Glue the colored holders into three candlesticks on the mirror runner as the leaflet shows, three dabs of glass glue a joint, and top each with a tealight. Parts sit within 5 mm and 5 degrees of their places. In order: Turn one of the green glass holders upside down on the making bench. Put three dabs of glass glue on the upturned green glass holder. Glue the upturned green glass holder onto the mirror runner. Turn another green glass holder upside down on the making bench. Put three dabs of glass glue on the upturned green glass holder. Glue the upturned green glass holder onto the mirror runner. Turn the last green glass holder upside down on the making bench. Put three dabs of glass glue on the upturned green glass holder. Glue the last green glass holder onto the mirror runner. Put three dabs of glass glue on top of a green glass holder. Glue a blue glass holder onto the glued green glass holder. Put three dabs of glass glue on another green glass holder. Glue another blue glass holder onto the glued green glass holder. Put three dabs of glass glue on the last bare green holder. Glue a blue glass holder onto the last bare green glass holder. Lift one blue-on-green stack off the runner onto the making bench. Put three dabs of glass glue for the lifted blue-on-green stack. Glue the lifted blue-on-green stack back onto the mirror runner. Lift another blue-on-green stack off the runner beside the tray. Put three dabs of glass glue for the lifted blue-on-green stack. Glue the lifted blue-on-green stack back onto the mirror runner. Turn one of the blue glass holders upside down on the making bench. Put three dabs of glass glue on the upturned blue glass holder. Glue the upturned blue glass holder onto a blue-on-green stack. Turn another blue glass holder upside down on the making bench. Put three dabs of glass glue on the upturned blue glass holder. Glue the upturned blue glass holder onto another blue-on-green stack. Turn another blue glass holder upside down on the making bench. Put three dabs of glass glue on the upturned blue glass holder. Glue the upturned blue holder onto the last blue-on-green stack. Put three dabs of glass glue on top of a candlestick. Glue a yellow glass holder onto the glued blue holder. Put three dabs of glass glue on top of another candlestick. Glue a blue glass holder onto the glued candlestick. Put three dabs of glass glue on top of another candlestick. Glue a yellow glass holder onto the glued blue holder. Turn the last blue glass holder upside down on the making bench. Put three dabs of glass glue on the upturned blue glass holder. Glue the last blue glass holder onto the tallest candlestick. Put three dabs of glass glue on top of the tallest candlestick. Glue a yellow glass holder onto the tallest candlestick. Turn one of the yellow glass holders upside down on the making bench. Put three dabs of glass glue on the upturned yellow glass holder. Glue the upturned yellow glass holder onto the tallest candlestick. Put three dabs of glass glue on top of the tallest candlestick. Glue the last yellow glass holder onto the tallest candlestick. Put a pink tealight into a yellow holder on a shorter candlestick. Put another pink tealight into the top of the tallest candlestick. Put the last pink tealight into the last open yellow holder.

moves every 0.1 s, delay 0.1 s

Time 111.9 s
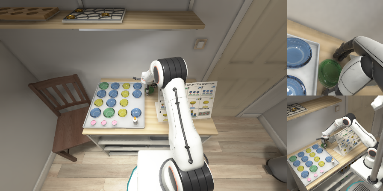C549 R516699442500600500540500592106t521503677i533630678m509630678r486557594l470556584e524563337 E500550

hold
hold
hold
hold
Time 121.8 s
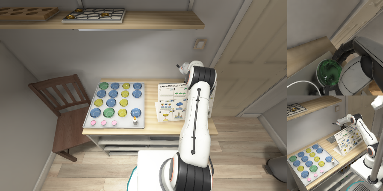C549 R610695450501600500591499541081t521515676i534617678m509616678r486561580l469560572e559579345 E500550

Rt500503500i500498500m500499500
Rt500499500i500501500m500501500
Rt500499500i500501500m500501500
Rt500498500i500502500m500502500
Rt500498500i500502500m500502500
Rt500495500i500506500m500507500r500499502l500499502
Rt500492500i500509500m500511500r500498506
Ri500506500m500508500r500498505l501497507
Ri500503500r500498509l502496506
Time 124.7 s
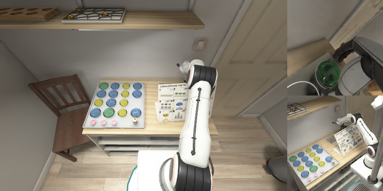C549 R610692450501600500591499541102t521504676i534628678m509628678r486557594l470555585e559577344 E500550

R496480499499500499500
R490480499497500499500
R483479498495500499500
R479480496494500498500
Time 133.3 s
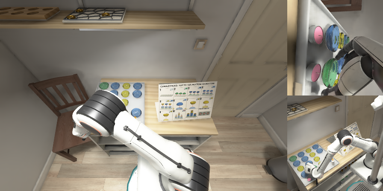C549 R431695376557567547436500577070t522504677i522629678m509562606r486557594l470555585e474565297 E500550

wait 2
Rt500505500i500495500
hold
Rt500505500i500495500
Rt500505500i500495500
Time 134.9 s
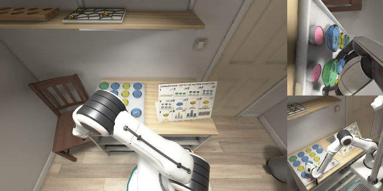C549 R431695376557567547436500577057t521512677i521620678m509562597r486557587l470557578e474565297 E500550

Rm501500496r500501496l500501497
Rm501500496r500501496l500501497
Rm500501496r500501497l500501497
R501498499
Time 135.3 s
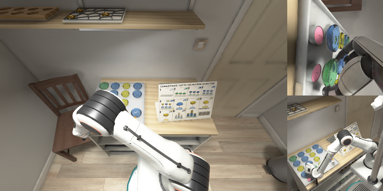C549 R431695376557567547436500577058t521512677i521620678m510562592r486558582l470558574e474565297 E500550

R501496499m500502498r499502498l500501499
R501492500
R500488500
R500484500
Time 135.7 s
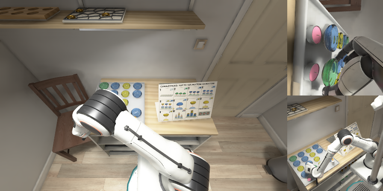C549 R431693376557567547436500577059t522512677i521620678m509564589r486560580l469559572e475564297 E500550

R500482500
R501483500
R501485499
R501488499
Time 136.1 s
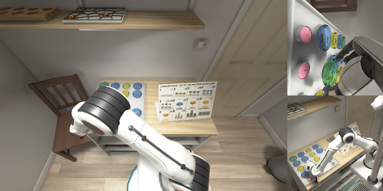C549 R431686376557567547436500577059t522512677i521620678m509564589r486560580l469559572e478560296 E500550

R501492500
R501496500
hold
hold
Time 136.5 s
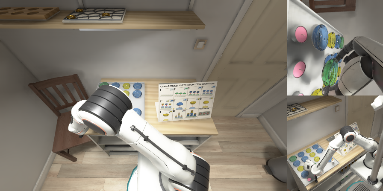C549 R431684376557567547436500577059t522512677i521620678m509564589r486560580l469559572e479558295 E500550

R502497501501501501500
R503495503502503502500
R504494506505506503500
R505493509507509504500
R506491510508512505500
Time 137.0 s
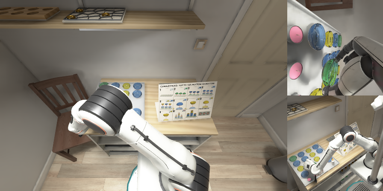C549 R432682378558567547440496580059t522512677i521620678m509564589r486560580l469559572e479558296 E500550

R507489511509513506500
R508490511510513507500
R508490511510513507500
R508491510510512507500
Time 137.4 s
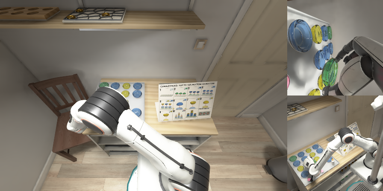C549 R435679383560567544457480588059t522512677i521620678m509564589r486560580l469559572e477561297 E500550

R508491510510512507500
R509491509510512508500
R509492509509512508500
R509492510509512508500
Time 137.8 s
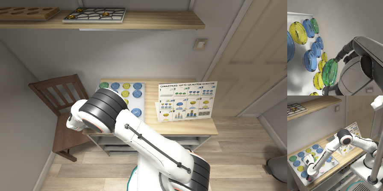C549 R438675387559568542478463590059t522511677i521619678m509564589r486560580l469559572e475565299 E500550

R510493510509513508500t499514499i501487500r500501499
R512494509509512509500
R512494509509511509500
R512495509509512509500
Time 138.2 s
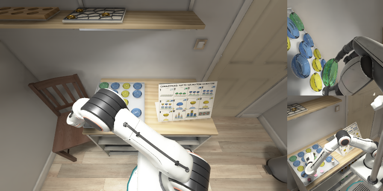C549 R442673391558571541501450587059t521512677i522620678m509564589r486561580l469559572e474568302 E500550

R511496509508512509500
R512495510508511510500
R513494511509511510500
R513496510509512509500
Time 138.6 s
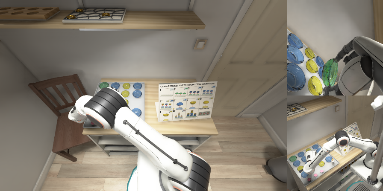C549 R447671396553575540524441577059t521511677i522619678m509564589r486561580l469559572e474570305 E500550

R513497511508512510500
R515496512508512510500
R516495512508511510500
R517497512508511510500
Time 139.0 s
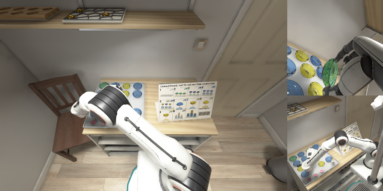C549 R452670401549577540546438563059t520511677i522619678m509564589r486561580l469559572e475573309 E500550

R517497511509512510500
R518498511509512510500
R518497512508511510500t502514500
R519497513508511509500
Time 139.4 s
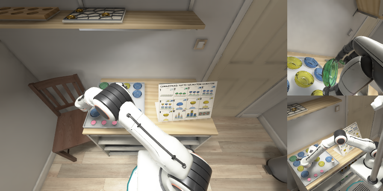C549 R459670407544579542566440545059t520511677i522619678m509564589r486561580l469559572e477574314 E500550

R519497514509512509500
R520498515509512510500
R521497515508512510500
R521497514508512509500
